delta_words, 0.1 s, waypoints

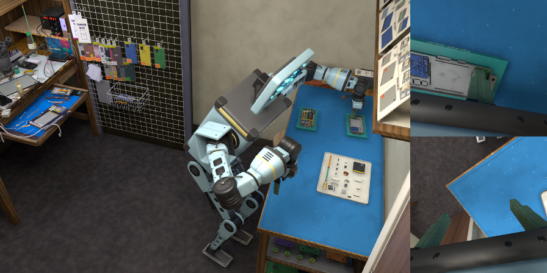R 337 1272 1188, 0 100 0, 61 0 79, 110. L 870 1443 1887, 0 100 0, 23 0 97, 0. Base. Camera 2329, 0 65 76, 100 0 0

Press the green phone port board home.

R right 1 up 1 near 1 L right 2 tipleft 1 open 2 B500500500
